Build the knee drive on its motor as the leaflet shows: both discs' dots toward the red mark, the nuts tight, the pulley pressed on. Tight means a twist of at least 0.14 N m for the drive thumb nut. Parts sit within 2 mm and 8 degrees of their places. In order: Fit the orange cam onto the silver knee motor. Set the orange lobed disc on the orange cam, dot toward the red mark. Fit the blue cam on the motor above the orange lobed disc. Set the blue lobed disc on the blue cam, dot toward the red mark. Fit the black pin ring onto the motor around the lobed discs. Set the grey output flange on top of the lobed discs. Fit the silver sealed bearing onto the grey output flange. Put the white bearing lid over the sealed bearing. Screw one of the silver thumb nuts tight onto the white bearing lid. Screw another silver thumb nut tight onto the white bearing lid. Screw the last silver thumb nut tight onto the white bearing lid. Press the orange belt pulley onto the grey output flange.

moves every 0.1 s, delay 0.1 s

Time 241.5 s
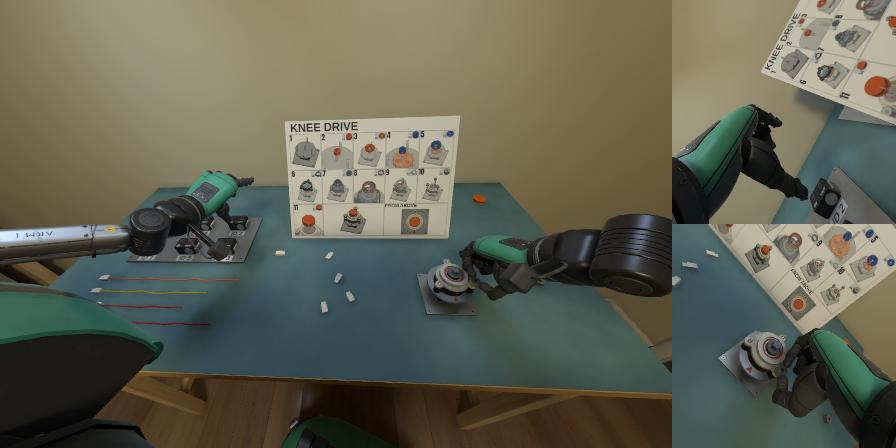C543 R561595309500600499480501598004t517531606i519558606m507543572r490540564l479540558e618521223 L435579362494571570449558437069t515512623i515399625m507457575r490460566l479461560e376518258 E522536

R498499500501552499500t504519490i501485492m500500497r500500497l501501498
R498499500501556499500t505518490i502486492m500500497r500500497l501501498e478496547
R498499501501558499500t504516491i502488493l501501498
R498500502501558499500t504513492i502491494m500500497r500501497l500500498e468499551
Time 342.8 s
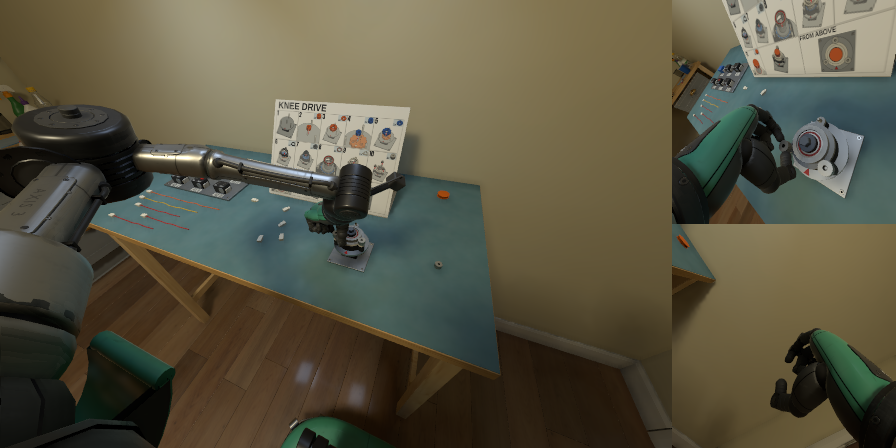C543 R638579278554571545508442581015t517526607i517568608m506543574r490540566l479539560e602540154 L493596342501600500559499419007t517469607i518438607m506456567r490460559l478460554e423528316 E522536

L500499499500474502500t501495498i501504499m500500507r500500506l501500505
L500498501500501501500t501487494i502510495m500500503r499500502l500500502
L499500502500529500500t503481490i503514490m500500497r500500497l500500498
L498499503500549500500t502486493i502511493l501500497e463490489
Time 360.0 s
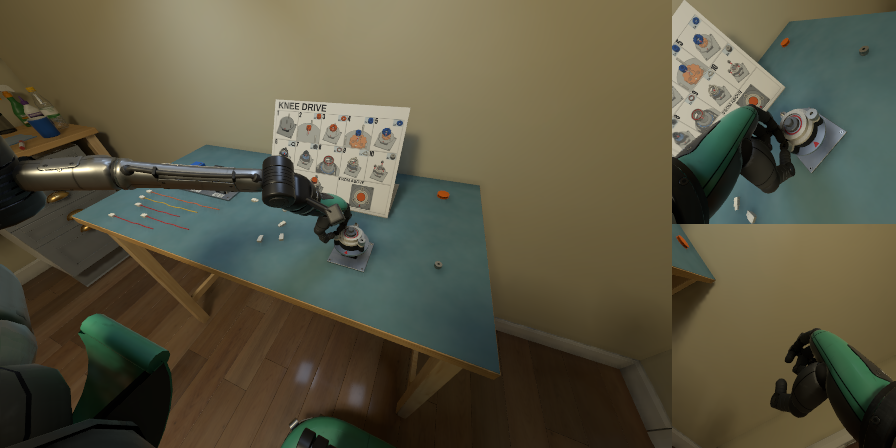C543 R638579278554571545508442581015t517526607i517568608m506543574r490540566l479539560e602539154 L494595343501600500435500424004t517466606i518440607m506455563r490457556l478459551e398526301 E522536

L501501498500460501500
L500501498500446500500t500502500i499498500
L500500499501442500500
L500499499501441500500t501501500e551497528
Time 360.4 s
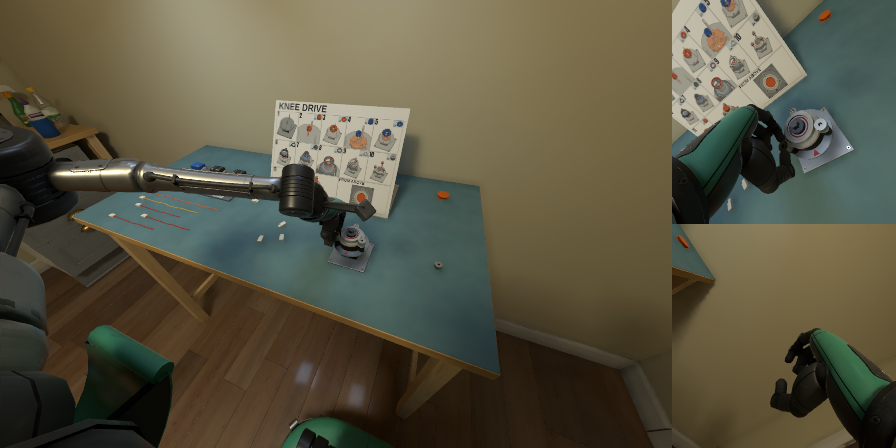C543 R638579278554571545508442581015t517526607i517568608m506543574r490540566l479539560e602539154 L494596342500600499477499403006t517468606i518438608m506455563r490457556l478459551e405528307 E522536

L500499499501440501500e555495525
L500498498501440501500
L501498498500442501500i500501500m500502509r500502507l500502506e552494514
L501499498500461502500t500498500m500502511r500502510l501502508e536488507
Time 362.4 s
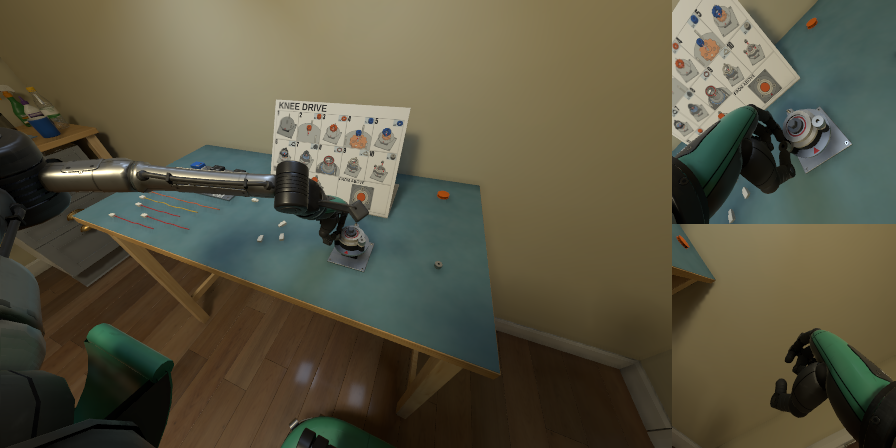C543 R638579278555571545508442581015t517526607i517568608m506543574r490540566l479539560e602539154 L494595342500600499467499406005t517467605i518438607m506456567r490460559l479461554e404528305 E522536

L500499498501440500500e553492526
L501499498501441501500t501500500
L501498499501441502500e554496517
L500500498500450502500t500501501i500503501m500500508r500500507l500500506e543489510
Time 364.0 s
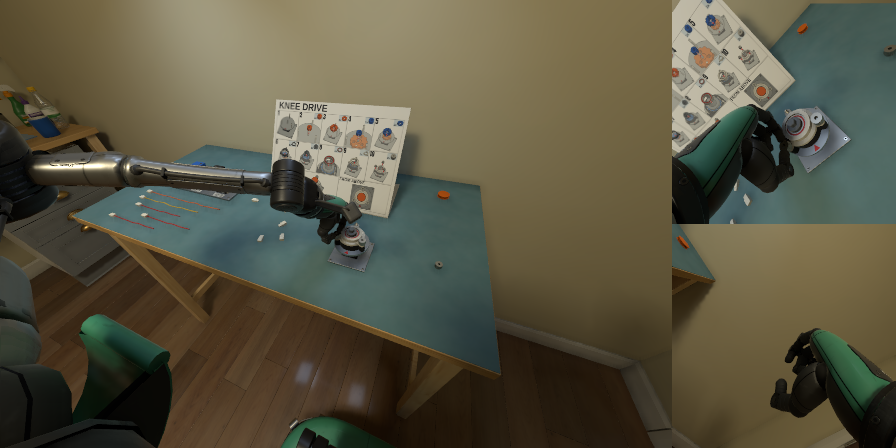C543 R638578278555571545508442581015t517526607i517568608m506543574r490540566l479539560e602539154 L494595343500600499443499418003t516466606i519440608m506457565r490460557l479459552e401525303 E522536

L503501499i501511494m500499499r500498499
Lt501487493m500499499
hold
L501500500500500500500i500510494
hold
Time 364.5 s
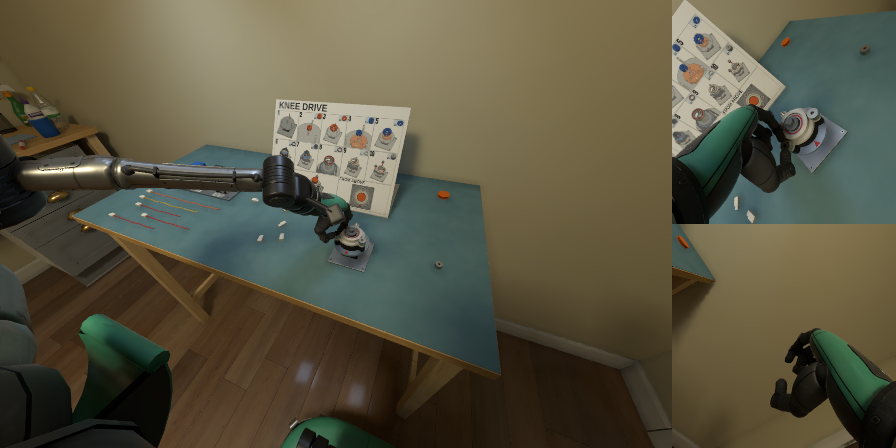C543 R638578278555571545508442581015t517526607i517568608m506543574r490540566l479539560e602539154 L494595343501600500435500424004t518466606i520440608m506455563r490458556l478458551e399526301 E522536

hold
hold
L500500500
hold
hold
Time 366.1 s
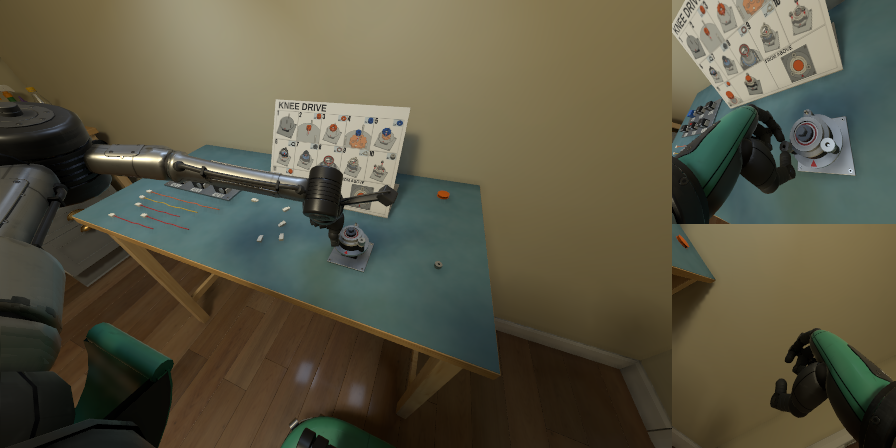C543 R638579278555571545508442581015t517526607i517568608m506543574r490540566l479539560e602539154 L494596342501600499520499402007t517469606i518438608m506455563r490457556l478458551e416524312 E522536

L501500498500442502500t501500500i500501500m500501508r500502507l501503507e550499514
L501499499500461501500t501498499i500502499m500501511r500502510l501503508e533494507
L500499499500487501500t501491496i501508496m500501508r500502507l501502506
L499499501500517501500t503483492i503515492m500500501r500499500l500499500
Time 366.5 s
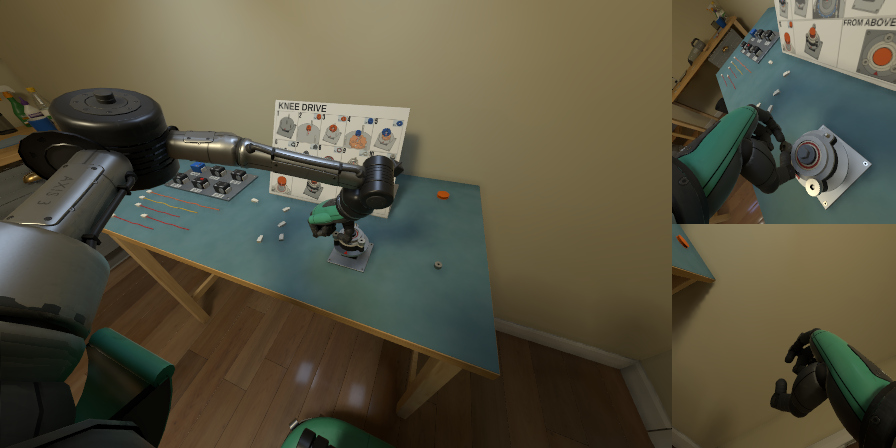C543 R638579278554571545508442581015t517526607i517568608m506543574r490540566l479539560e602539154 L494596341501600500581499442006t516468606i518439607m506456569r490459562l479461556e434524318 E522536

L498500502500541500500t504479488i504518488m500500497r500500497l501500497e472493492
L499500502500553500500t503484491i503514492m500500497l501500497
L500501503500557500500t503483490i502515491m500500497r500500497l500500498e451496482
L500501503499558500500t502483490m500500497l500500498
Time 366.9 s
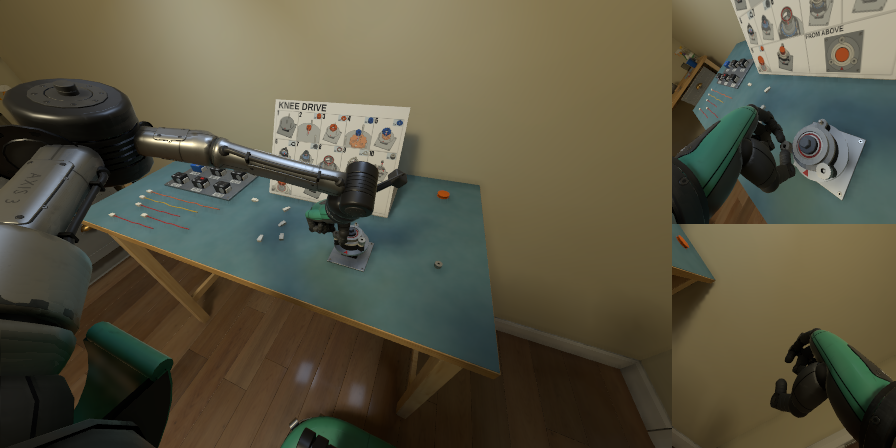C543 R638578278554571545508442581015t517526607i517568608m506543574r490540566l479539560e602539154 L494595342500600500555500416003t517466606i519440607m506456570r490459562l479460556e424522315 E522536

L501501502499557500500m500500497r500500497l500500498
L502501502500555500500t501484491i503514492m500500497r500499497l500499498
Re499500500 L502502501499552500500t501486492i503513492m500500497l500499498e467507477
L502501501499540499500t500492496i501507496m500500499r500500499l500500499
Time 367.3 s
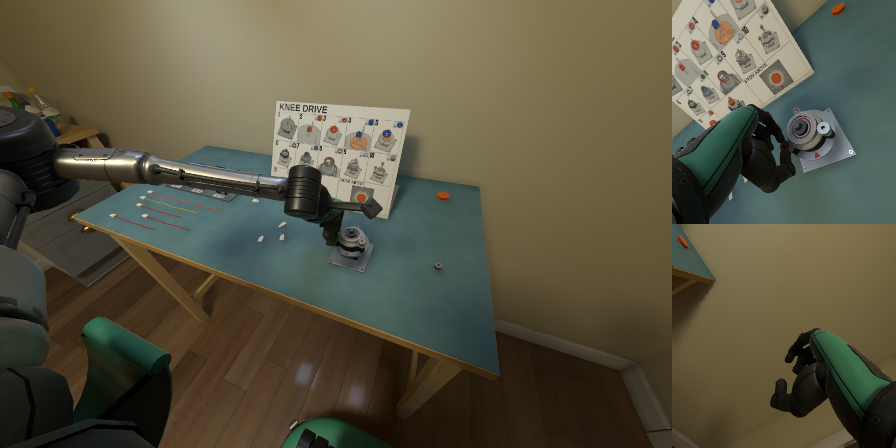C542 R638579278554571545508442581015t517526607i517568608m506543574r490540566l479539560e602540154 L494596343499600500466499406003t518466606i518440607m506456566r490459559l479460553e405525306 E522536

L502501500500522499500t501500500i499500500m500500502r500501502l500501501
Re500500499 L502501499500497499500t500501500i499499500e500506501
L500501499500469500500t501502500i500498500e511510510
L500501498500451500500
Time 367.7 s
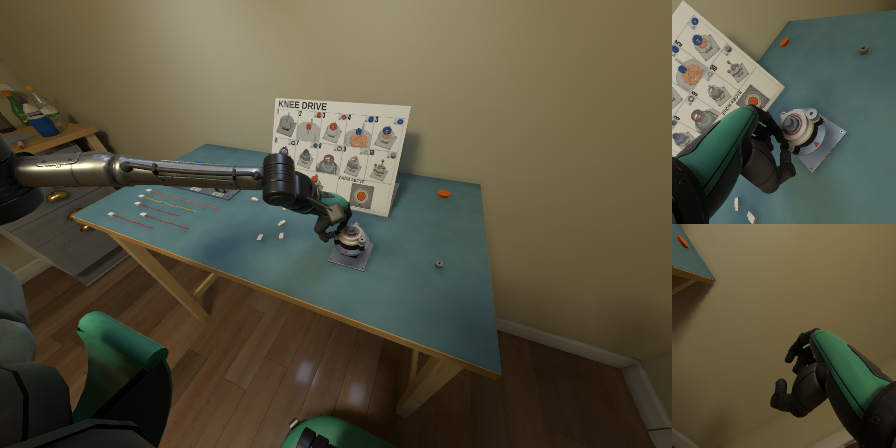C543 R638578278554571545508442581015t517526607i517568608m506543574r490540566l479539560e602539154 L494595342500600500437500422004t518467606i518440607m506456566r490460559l478461553e399525301 E522536

L501500498501443500500
L500500499501441500500e549497529
L500499499501440500500e553491526
L500499498501440501500
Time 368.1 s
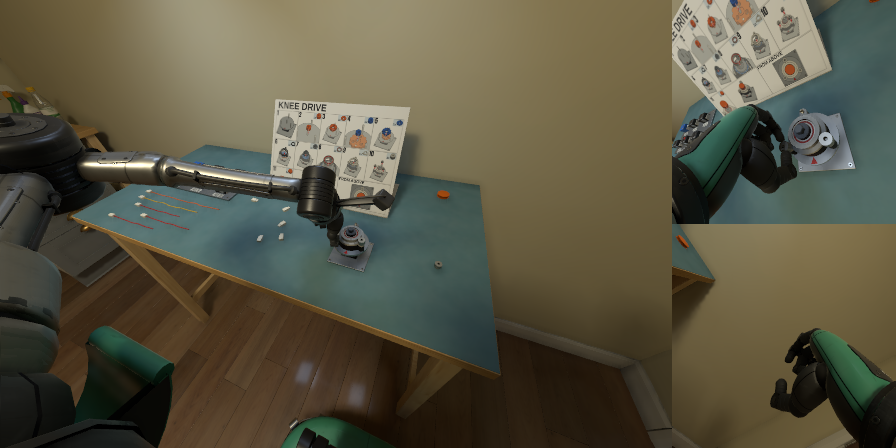C543 R638578278555571545508442581015t517526607i517568608m506543574r490540566l479539560e602539154 L494595342501600499508499400007t518469606i518438607m506456567r490460560l478461554e413527311 E522536

L500498498501440501500t500499500e553501517
L500500497500449501500t499500500i500503501m500500508r500500506l501500506e544497511
L501499499500473501500t499496499i500503499m500500507l501500505
L500499501500501501500t500495498i500503498m500500504r500500503l500500503
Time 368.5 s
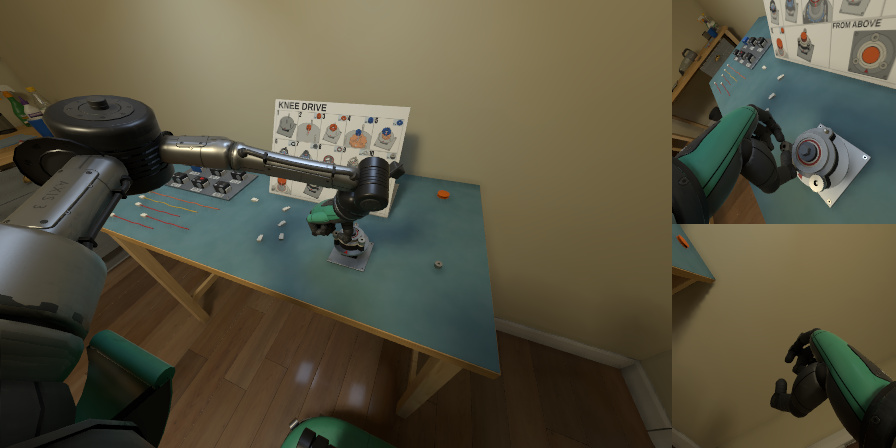C543 R638578278554571545508442581015t517526607i517568608m506543574r490540566l479539560e602539154 L494595341501600500579499438006t518469606i518438607m506457568r490460561l479461555e432525318 E522536

L498500501500529501500t501494498i501504498m500500499r499499499l500500499e483493495
L498500501500548500500t501494498i501505498m500500497
L498500502499556500500t501493498m500500497r500499498l500499498e454494484
L499501502499557500500t501493497i501506498r500500498
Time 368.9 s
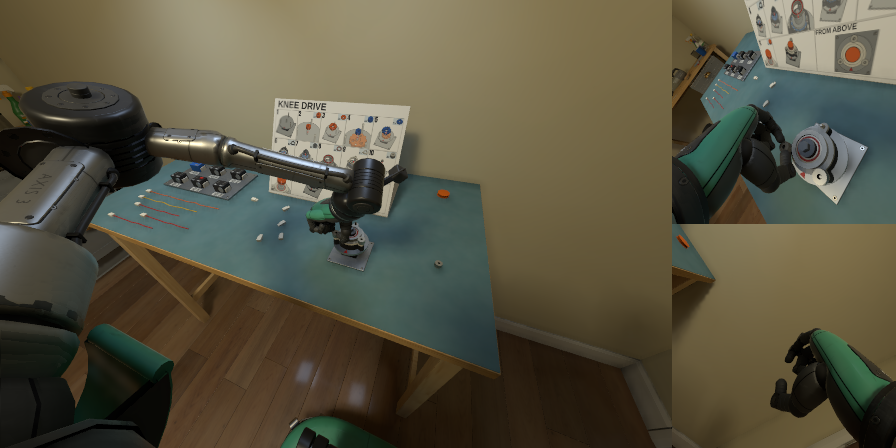C543 R638578278554571545508442581015t517526607i517568608m506543574r490540566l479539560e602539154 L494595341500600500563500423004t518467606i518440607m507457572r490459564l479461558e426522316 E522536

L500501502500557500500t500492496m500500498
L500501502500557500500t500491496i501507497r500500498l500500499e451508473
L501502501500554500500t500490496
L501502501499548499500t501490495i502508496m500500498l501500498
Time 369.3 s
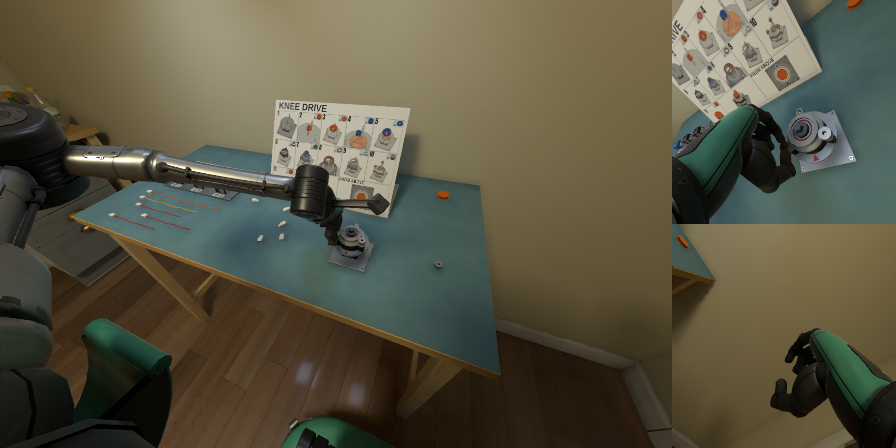C543 R638579278554571545508442581015t517526607i517568608m506543574r490540566l479539560e602539154 L494595342499600499475499403004t518467606i518440607m507456569r490459561l478460556e407524307 E522536

L501501501499530499500t502489495i502509496r500499498
L500501501500511499500m500499498
Lt500488494i501510495m500499498r500499498l500499499
Lt500487494l500499499
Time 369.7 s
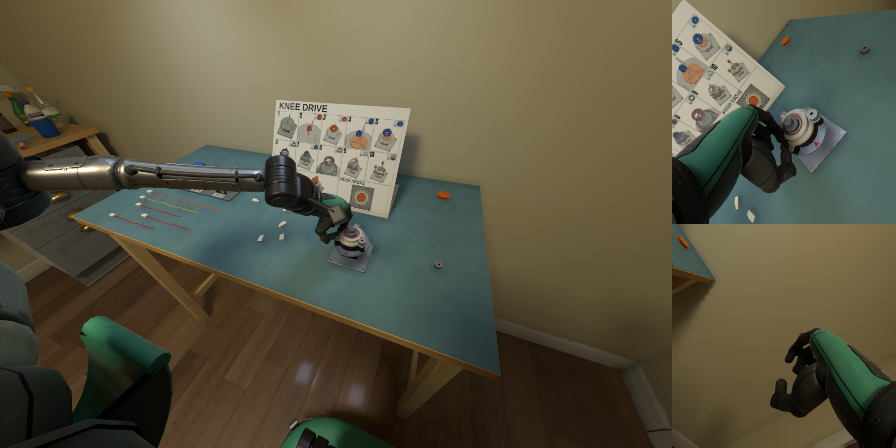C543 R638579278555571545508442581015t517526607i517568608m506543574r490540566l479539560e602539154 L494595343499600500435500424004t519467606i519440607m507456567r490459560l479460554e399526302 E522536

L500500500500500500500t500487493i502511494m500500498r500499498l500499498
Lt500486493m500500498
hold
hold
L501501500500501500500t501488494i502510495r499500499
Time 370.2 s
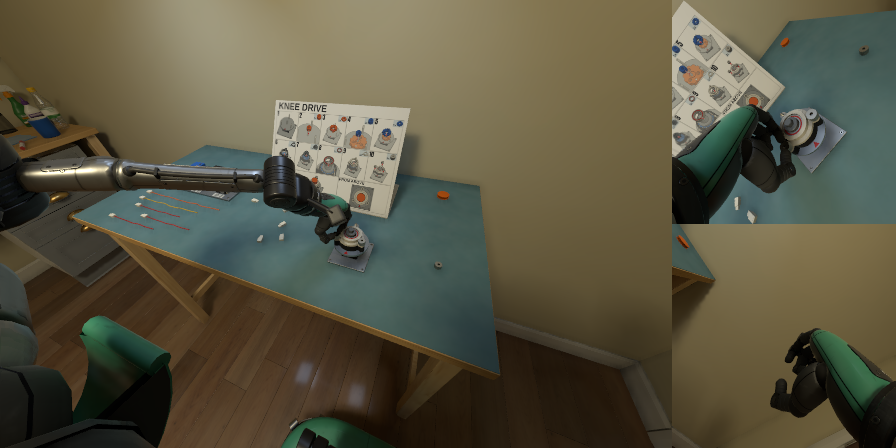C543 R638579278554571545508442581015t517526607i517568608m506543574r490540566l479539560e602539154 L494595343500600500435500424004t518467606i518440607m507455564r490457557l478459552e399527301 E522536

L502502500499499500500t500495498i501504498r500500499
L501502499499481500500t500501500i500499500r500500501
L500502499500460500500r500500501
L500502499501447500500t500502500i499498500
L500501499501442500500
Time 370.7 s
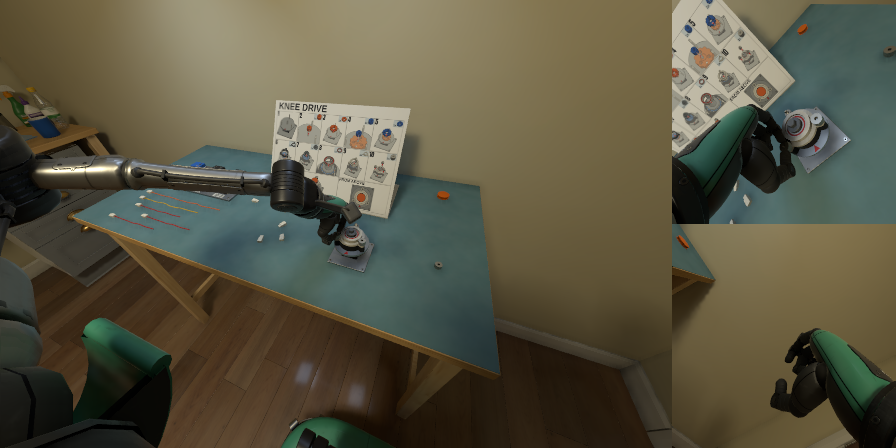C543 R638579278555571545508442581015t517526607i517568608m506543574r490540566l479539560e602539154 L494595343500600499450499414005t518467606i518439607m507455564r490458557l478459552e403526304 E522536

L500500498501440500500i500499500e552496528
L501499498501440501500t501501500
L501498498501441501500e552501519
L501499498500443501500i500501500m500501509r500502508l500502507e547498513
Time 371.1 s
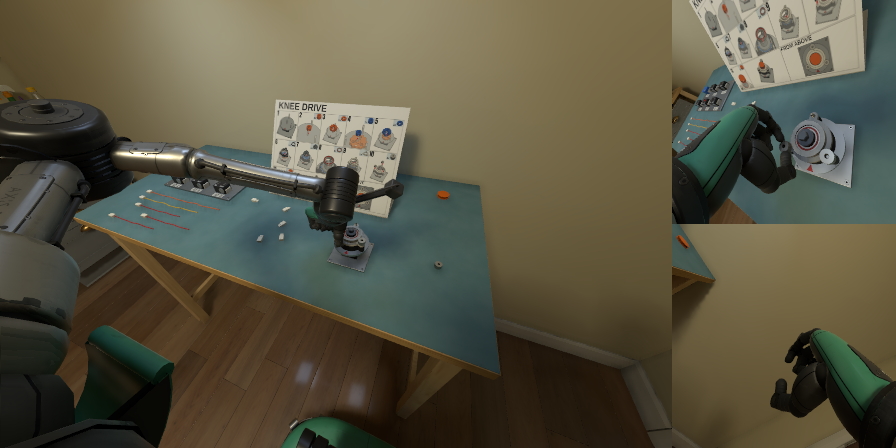C543 R638579278554571545508442581015t517526607i517568608m506543574r490540566l479539560e602539154 L494596342501600500541499409007t518469606i518438607m507455564r490458558l478459552e421525315 E522536

L500499498500461501500t500498500m500501510l500502508
L500499499500486501500t501491497i501508497m500501507r500501505l500501505e513495502
L500500501500517501500t503483492i503515492m500500499r500500499l501500499
L500500502500541501500t503479488i504518488r500500497
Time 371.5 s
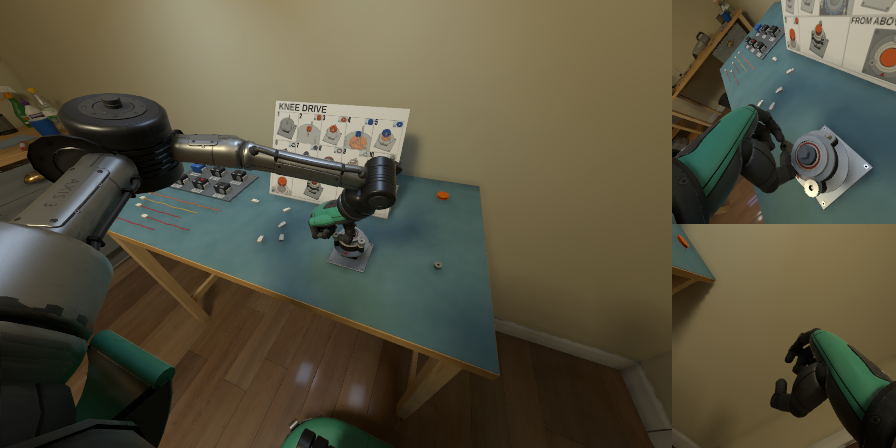C543 R638579278554571545508442581015t517526607i517568608m506543574r490540566l479539560e602539154 L494596341501600500582499443006t517469606i518438607m507457572r490460565l478461558e434525318 E522536

L499500502499553500500t502484492i503514492m500500497r500500497l501499498e458493487
L500501503499557500500t502483490i503516490m500500497r500500497l501499498
L501501503500557500500t502482489m500500497l500500498
L501501503500557500500t502483490m500500497r500500497l500500498e451506475
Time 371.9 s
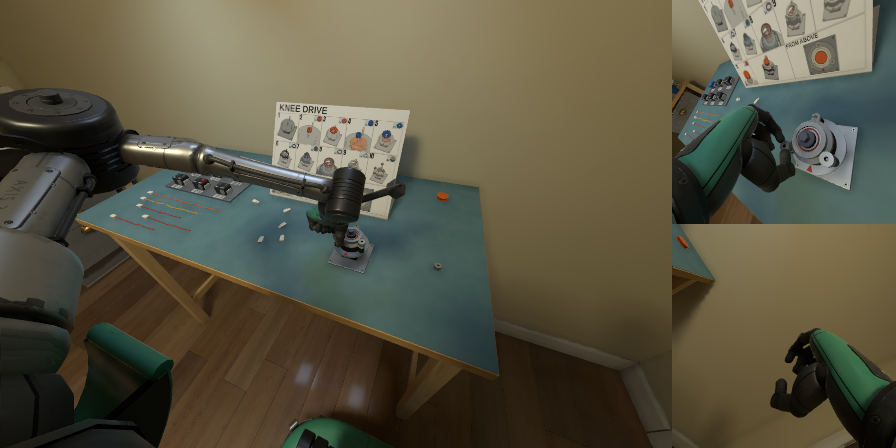C542 R638580278555571545508442581015t517526607i517568608m506543574r490540566l479539560e602540155 L494597342500600499526499403003t517466606i518440607m507457569r490459561l479460556e419523314 E522536

L503502502499555500500t502484491i501515491m500500497l500500498
L503502501499552500500t502485491i501514491m500500497r500499497l500499498
L503502501499540499500t502492496i499508496m500500499r500500499l500500499
L505502498499522499500t499499500i498501500m500500502r500500501l500500501
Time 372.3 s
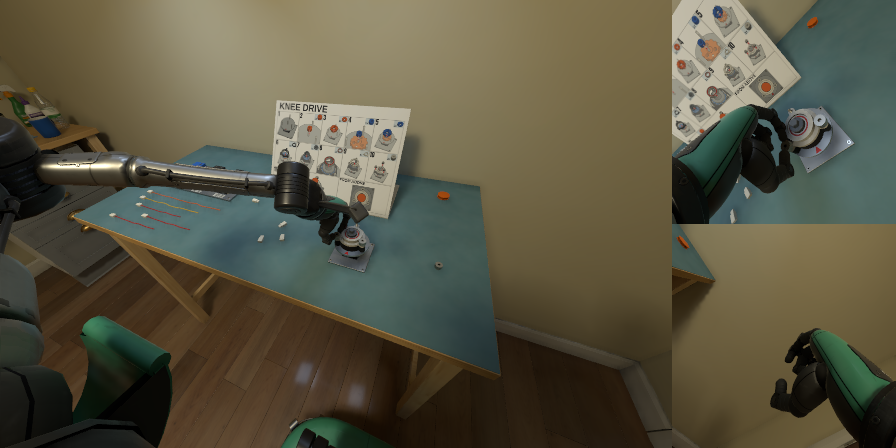C543 R638579278555571545508442581015t517526607i517568608m506543574r490540566l479539560e603539154 L494596343499600500449499414003t518466606i523440607m507457565r490459558l479460553e401526303 E522536

L505501496500497500500t497500500i498498501
L503501497500470500500t498501500i499497500e510509510
L502501497500452500500t499501500i500497500r500500501
L501501498500443500500
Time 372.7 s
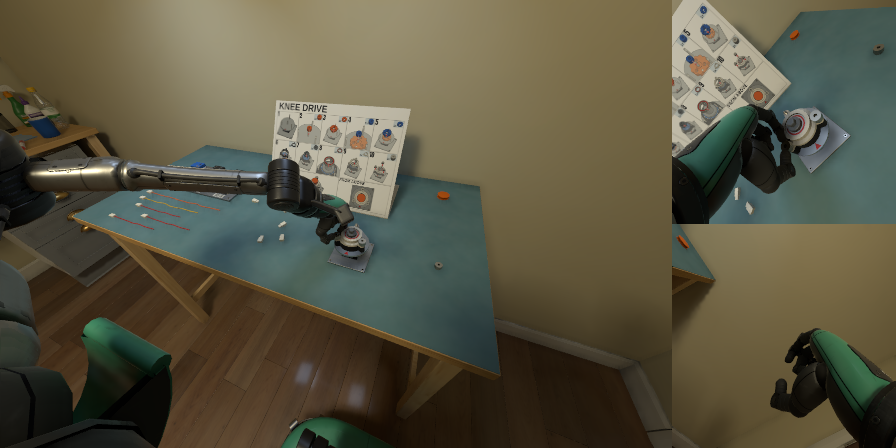C543 R638579278555571545508442581015t517526607i517568608m506543574r490540566l479539560e602539154 L494596343500600500442500418004t518467606i521440607m507457567r490459559l478460554e401528303 E522536

L501500499501440500500e548496529
L500500498501440500500e556494527
L500499498501440501500e554494522
L500500498500440501500e553498517
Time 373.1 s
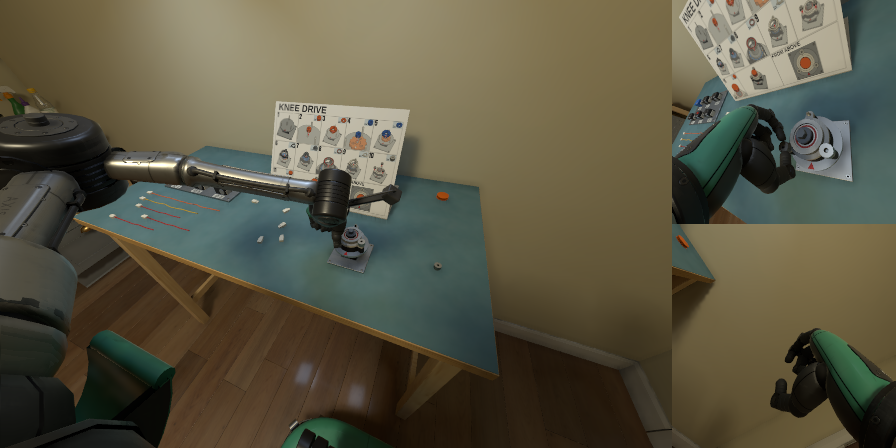C543 R638579278555571545508442581015t517526607i517568608m506543574r490540566l479539560e602539154 L494596342501600500529499404006t517468607i521437607m507457567r490459560l478460554e418527314 E522536

L501498498500449501500t501500500i498503501m499500507r500500506l500501506e544490510
L500500498500472501500t501495498i498504499l500501505
L500498500500501501500t502487494i500511495m500500503r500500502l501501502
L499499501500529501500t504479488i503517488m500500497r500500497l501500497e482492495
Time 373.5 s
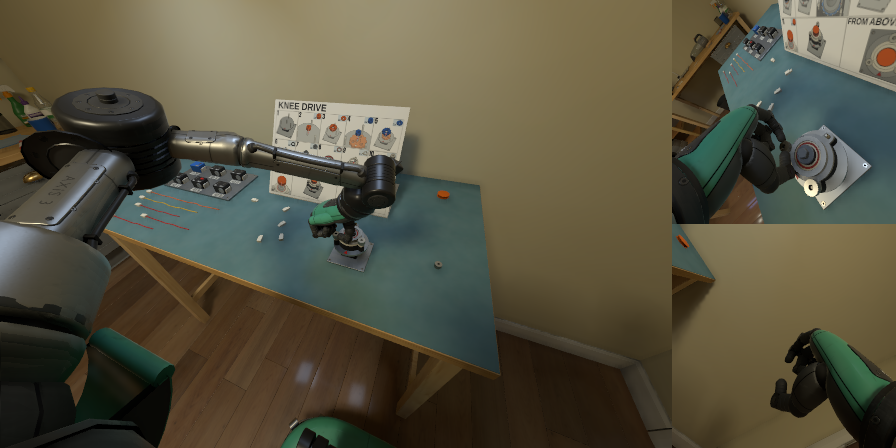C543 R638579278554571545508442581015t517526607i517568608m506543574r490540566l479539560e602539154 L494596341501600500582499443005t516468606i519439608m506457572r490460564l478461558e434524318 E522536

L499500502500548501500t503481490i503516490r500500497l501499497
L499500502500555500500t503485492i503513492m500500497r500500497l501500498e456495485
L499500503499557500500t503484491i503514491m500500497r500500497l500500498
L500501503499557500500t503483490i502515490m500500497l500500498e449504476
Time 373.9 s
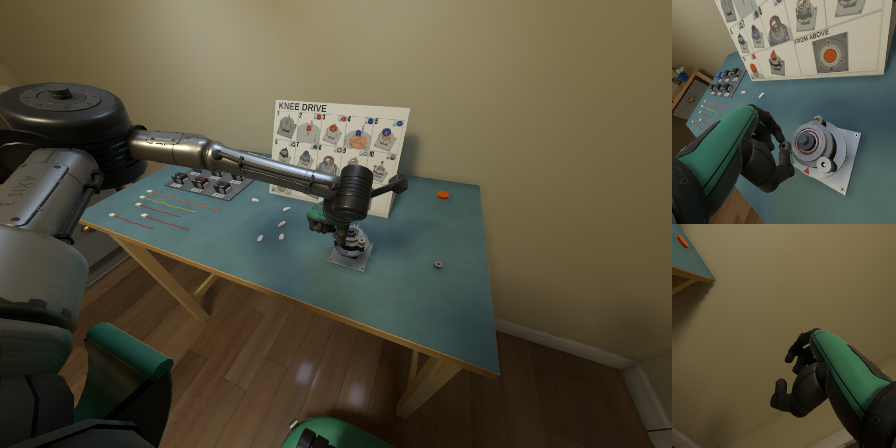C543 R638579278554571545508442581015t517526607i517568608m506543574r490540566l479539560e602539154 L494596342500600500536500407003t516466606i519439608m506457569r490460562l479460556e422522315 E522536

L502501503499556500500t504483491i498515491m500500497r500500497l500500498
L503501502500553500500t504484491i497514492m500500497r499499497l500499498
L502501502500547499500e473506481
L501501502500530499500t504485492i503513492m500499498l500499498
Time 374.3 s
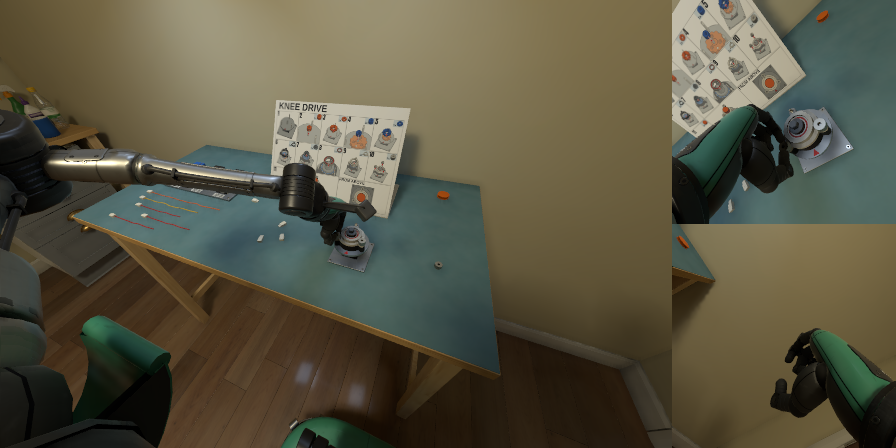C543 R638579278554571545508442581015t517526607i517568608m506543574r490540566l479539560e602539154 L494596342499600500457499410003t516466606i518440608m506457565r490460558l479460553e403525305 E522536

Lt503486493i503512493r500499499
Lt502487493i502511494l500499499
Li501510494m500499499r500499499
L501500500500500500500t500488494r500499499
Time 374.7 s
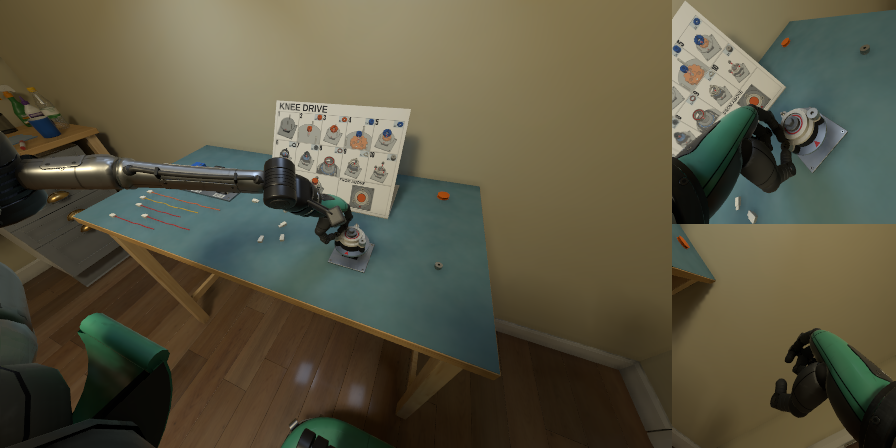C543 R638579278555571545508442581015t517526607i517568608m506543574r490540566l479539560e603539154 L494596343500600501435501424003t519466606i520440608m506456564r490459557l478459551e399526301 E522536

Lr500498499
hold
hold
L500500500500500500500
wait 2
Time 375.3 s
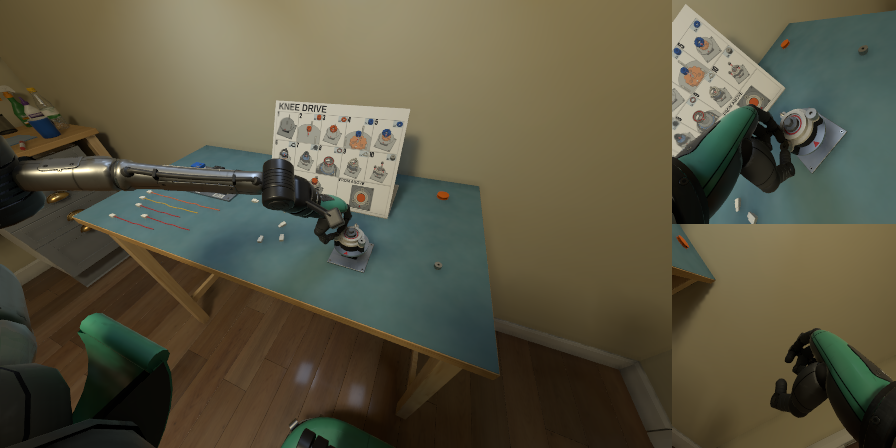C543 R638579278554571545508442581015t517526607i517568608m506543574r490540566l479539560e602539154 L494596343501600502434502425004t517466606i518440608m506455563r490457556l478458551e398526301 E522536

hold
Lt501489495i502509495
L501501500499501500500t500495498i501505498
L502501500498498500500t500501500i499500500
Re500500499 L502502499498480500500i500499500e508509508
L501502499499459501500t500502500i500498500
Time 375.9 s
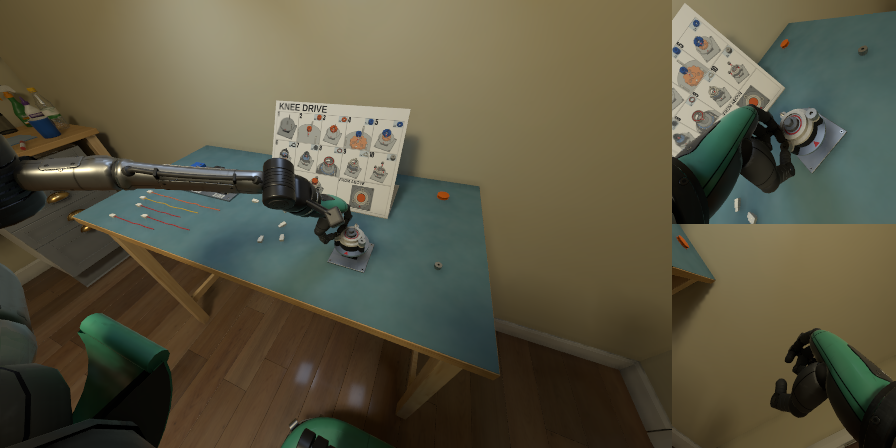C543 R638579278555571545508442581015t517526607i517568608m506543574r490540566l479539560e602539154 L494596343501600501435501424004t517467606i518440608m506455563r490457556l478458551e399526301 E522536

L500501498500446500500i500498500
L500499499501442500500
L500499498501441501500i500499500e551497528
L500499498501440501500e556496525
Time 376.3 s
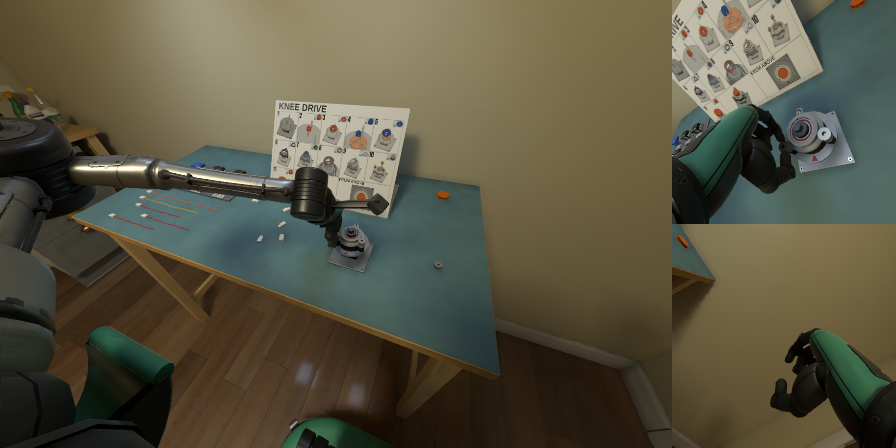C543 R638579278554571545508442581015t517526607i517568608m506543574r490540566l479539560e602539154 L494596342501600499498499400007t517469607i518438608m506455563r490457556l478458551e410528310 E522536

L500499498501440501500
L500499498500442501500t501500500i500502500m500501508r500503507l501502506e550493513
L500499499500461502500t501498499i500502499m500501511r500503510l501503508e534486506
L500498500500487502500t501491496i501508496m500501508r500502507l501502506
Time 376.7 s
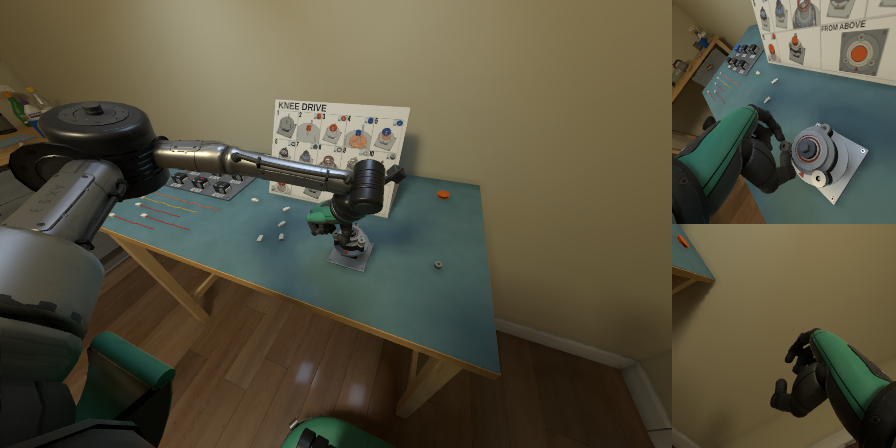C543 R638579278554571545508442581015t517526607i517568608m506543574r490540566l479539560e602539154 L494596341502600499574498433007t517469607i518437608m506456564r490457557l478459552e431526317 E522536

L499500500500517501500t503483491i503514492m500500501r500500501l500500501
L499501502500541500500t504479488i504518489m500500497r500500497l501500497
L499501503499553500500t502483491i502514492m500500497r500500497l501500497e459493488
L500501503499557500500t503482490i501516491m500500497r500500497l501499498
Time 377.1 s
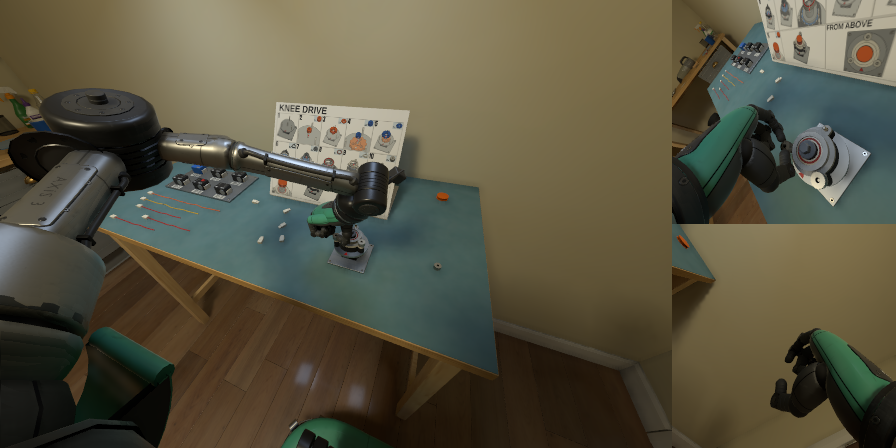C542 R638580278554571545508442581015t517526607i517568608m506543574r490540566l479539560e602540155 L494597342500600500563500422004t517466606i520439607m506456571r490459563l479461557e429524317 E522536

L500501503499557500500t502481489i503517490m500500497r500500497l500500498e450501478
L501502503500557500500m500500497l500500498
L502502502500555500500t502482489i502516490m500500497r500499497l500500498
L502503501499552500500t503483490i502515491m500500497l500499498e467506479
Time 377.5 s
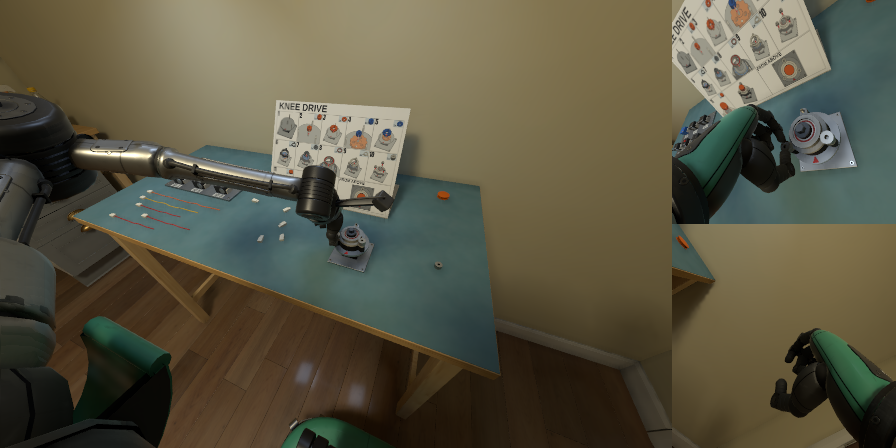C543 R638579278554571545508442581015t517526607i517568608m506543574r490540566l479539560e602539154 L494595342500600499496499400003t517466606i519440607m506456567r490459560l479461554e409523308 E522536

L502502501499541499500t501491496i500508496m500500499r500500499l500500499
L502502501500522499500t501500500i500501500m500500502r500501501l500500501
L501502500500496499500t500501500i501499500e500508500
L501502498500469500500t499502500i500498500e510512510
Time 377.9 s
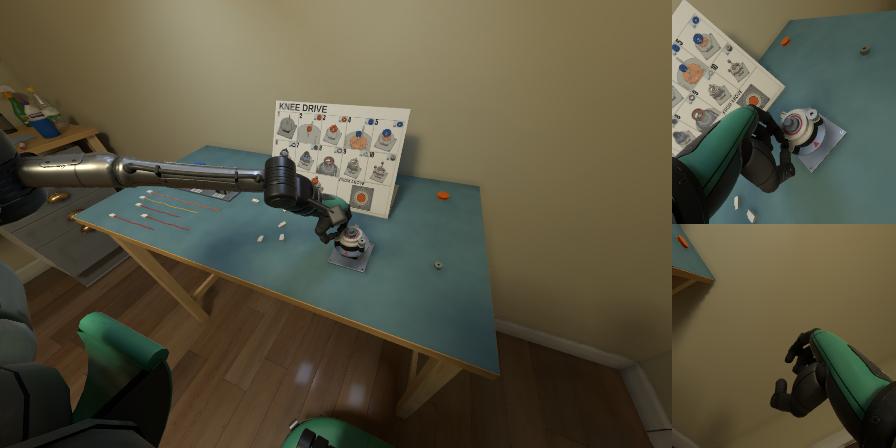C543 R638579278554571545508442581015t517526607i517568608m506543574r490540566l479539560e602539154 L494595343500600500434500425003t518467606i518440607m506456565r491459558l479460552e399525302 E522536

L501502498500452500500i500498500r500500501
L501500499500444500500
L500500499501441500500i501500500e549497529
L500499498501439500500e555494527
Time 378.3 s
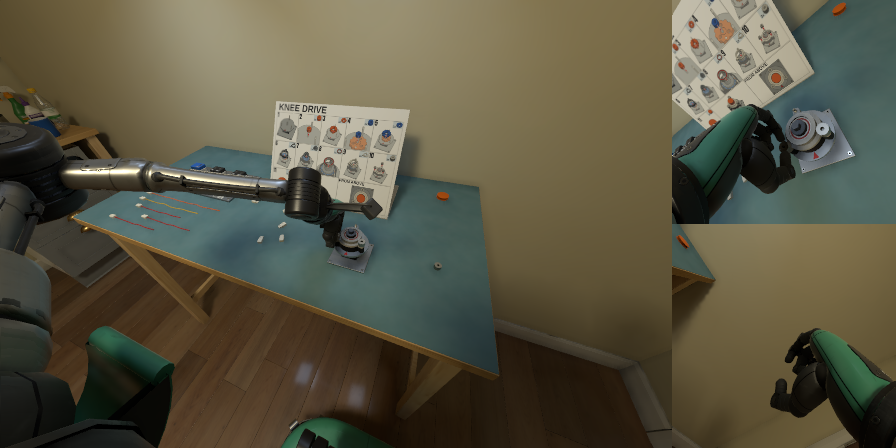C542 R638579278555571545508442581015t517526607i517568608m506543574r490540566l479539560e602539154 L494596343500600499487499401006t517468606i519438607m506456567r491460559l479460554e408528308 E522536

L500499498501440501500e555495522
L500498499501440501500e553501517
L501498498500450501500t501500500i498503501m500500507r499500507l500501506e543495510
L500500498500473501500t502496498i499503499r499500506l500501505
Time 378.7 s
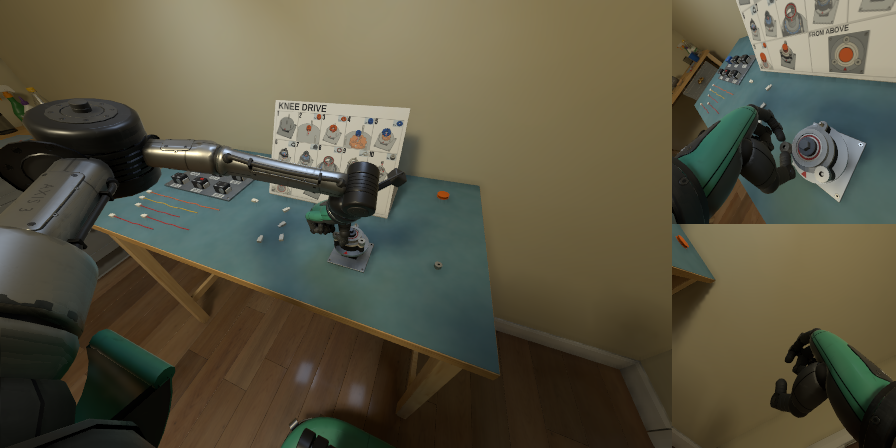C543 R638579278555571545508442581015t517526607i517568608m506543574r490540566l479539560e602539154 L494596342501600500567499426007t516469606i520438607m506456567r491460559l479460554e429526317 E522536

L500498500500501501500t501495498m500500504r500500504l500500503
L498501501499529501500t501494498i500504498m500500499r500499499
L498500502500548500500t500496499i500503499l501499499e466493490
L498501502500556500500t500496499
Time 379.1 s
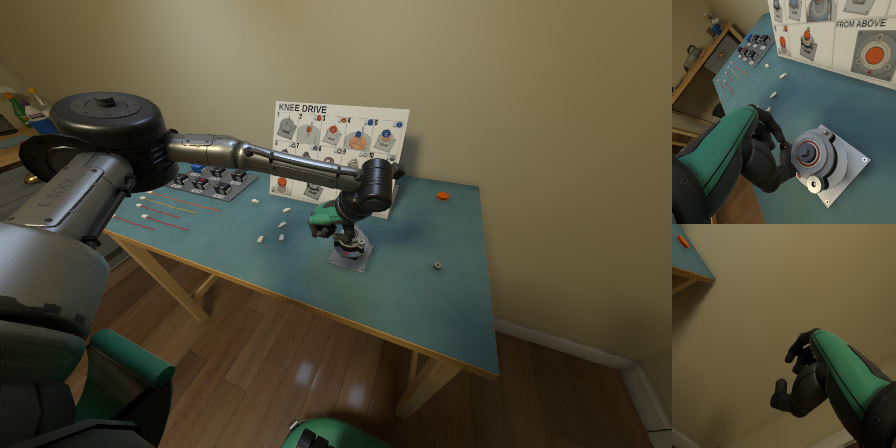C542 R638580278554571545508442581015t517526607i517568608m506543574r490540566l479539560e602539154 L494596342500600499570499429004t518467605i518439607m506457572r490460564l478461558e431525317 E522536

L499502502499557500500m500500499r500500499e450499480
L499502502499557500500l500500499
L500502502500556500500e453506474
L500502502500554499500t499495499i501504499r500500499
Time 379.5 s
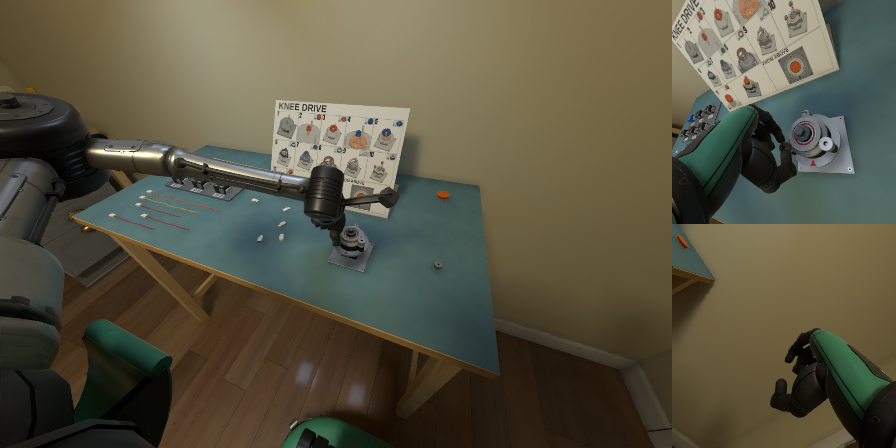C543 R638579278554571545508442581015t517526607i517568608m506543574r490540566l479539560e602539154 L494596342500600499495499400004t519467606i518440607m506457571r490459563l479460557e411523310 E522536

L500502502499548499500t498494498i501504498m500500499l500500499
L499502502500530499500i501506498r500500499
Lt498493497i501506497m500500498r500500499
Lr500499498l500500499
